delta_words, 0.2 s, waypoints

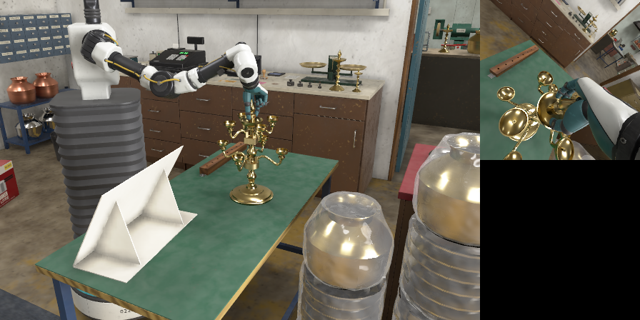R 39 402 1478, -1 100 0, 36 0 93, 45, tips 15 17 124, 24 76 126, 6 76 125, -10 40 66, -21 40 59. Base. Camera 740, 0 37 93, 100 1 0

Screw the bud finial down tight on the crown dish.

R right 0 tipaway 0 close 10t500505500i500494500m500495500r500500500l500500500 B500500500
